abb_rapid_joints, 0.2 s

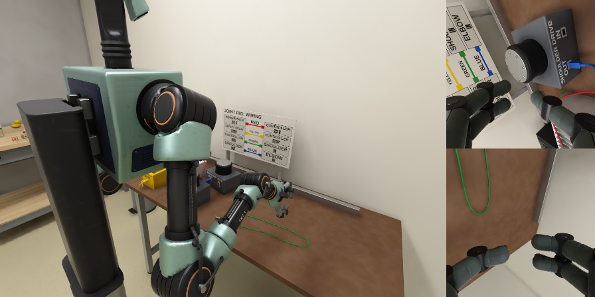R joints -22 16 130 -4 -57 3, 473 -306 237, 78 -14 -61, 62 26 74, 22, tips 0 -20 130, 12 19 131, -12 20 131. L joints -13 -5 123 2 -54 -31, 528 213 239, 82 -6 -57, -50 42 -76, 22, tips 0 20 145, 12 -19 147, -12 -19 147. Torso joints 885. Base. Camera -184 -576 717, 68 63 -38, 69 -73 2
T_ROB_R: MoveAbsJ [-22.4,16.4,130.1,-4.1,-57.2,2.7], vmax, fine, tool0;
T_ROB_R: g_MoveTo 22.1;
T_ROB_R: Set_thumb [0.0,-20.0,129.8];
T_ROB_R: Set_index [11.5,18.9,130.8];
T_ROB_R: Set_middle [-11.5,19.5,130.9];
T_ROB_L: MoveAbsJ [-13.3,-5.2,122.9,1.6,-54.4,-30.7], vmax, fine, tool0;
T_ROB_L: g_MoveTo 22.3;
T_ROB_L: Set_thumb [0.0,20.3,145.3];
T_ROB_L: Set_index [11.5,-19.1,146.6];
T_ROB_L: Set_middle [-11.5,-19.0,146.5];
Set_torso [885.3];
Set_base [0.0,0.0,0.0];

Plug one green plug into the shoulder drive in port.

T_ROB_R: MoveAbsJ [-22.5,15.5,130.5,-4.5,-57.4,2.1], vmax, fine, tool0;
T_ROB_R: Set_thumb [0.0,-20.3,129.0];
T_ROB_R: Set_index [11.5,19.0,130.1];
T_ROB_R: Set_middle [-11.5,19.2,130.7];
T_ROB_L: MoveAbsJ [-13.5,-4.7,123.0,1.8,-54.3,-30.3], vmax, fine, tool0;
T_ROB_L: g_MoveTo 22.1;
T_ROB_L: Set_thumb [0.0,20.7,145.2];
T_ROB_L: Set_index [11.5,-19.5,146.4];
T_ROB_L: Set_middle [-11.5,-18.7,146.3];
Set_base [-5.7,-35.7,-6.1];
